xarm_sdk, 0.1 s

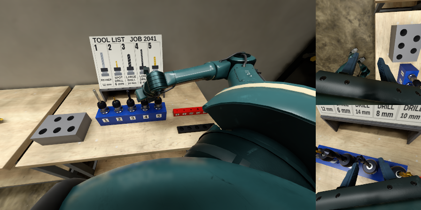R 454 -263 965, 61 -8 -79, -14 -99 0, 52. L 493 266 1052, 0 0 -100, 64 -77 0, 50. Base. Head -40 46. Camera 91 -52 1333, 53 -45 -72, -64 -76 0
right.set_servo_cartesian([453.6, -262.5, 965.4, -179.9, -37.8, -7.8])
right.set_gripper_position(400)
left.set_servo_cartesian([492.6, 266.3, 1051.6, -180.0, -0.1, 40.0])
left.set_gripper_position(385)
base.move(0.0, 0.0, 0.0)
head.move(-40.1, 45.7)

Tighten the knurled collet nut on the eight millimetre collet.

right.set_servo_cartesian([453.6, -262.3, 953.3, -180.2, -38.2, -9.1])
left.set_servo_cartesian([492.6, 266.3, 1051.8, -180.1, -0.2, 40.0])
